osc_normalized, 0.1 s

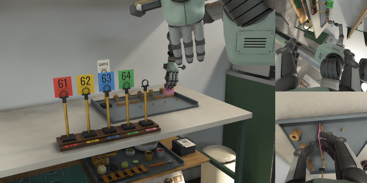R 468 -689 86, 10 12 -99, -69 72 1, 0, tips 0 -10 144, 23 5 147, 0 5 147, -23 6 146. L 207 365 495, 11 -87 -47, 24 -44 87, 126, tips 0 76 145, 23 -74 147, 0 -74 147, -23 -74 147. Base. Camera 101 1000 527, 31 -91 -27, -95 -31 -3

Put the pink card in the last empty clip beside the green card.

[0.004, 0.008, 0.053, 0.000, 0.000, 0.000, 1.00, 0.000, 0.000, 0.000, 0.000, 0.000, 0.000, 0.000, 0.000, 0.000, 0.000, 0.000, 0.000, 0.000, 0.000, 0.000, 0.000, 0.000, 0.000, -1.00, 0.000, 0.000, 0.000, 0.000, 0.000, 0.000, 0.000, 0.000, 0.000, 0.000, 0.000, 0.000, 0.000, 0.000, 0.000]
